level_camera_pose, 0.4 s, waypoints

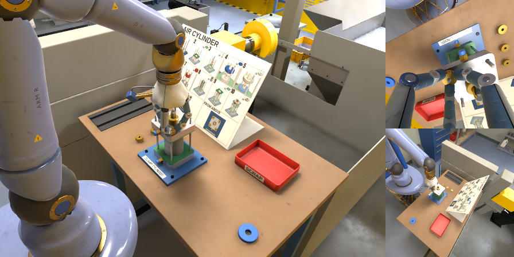R -47 484 586, 0 100 0, 23 0 97, 15, tips 0 -16 145, 12 7 145, -14 8 145. Base. Camera 646, 2 64 77, 100 -3 0
R488621397500600500523500597015t500500500i500500500m500500500 B500500500

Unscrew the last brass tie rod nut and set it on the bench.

R488621397500600500459500591000t500503499i495497498m506496497
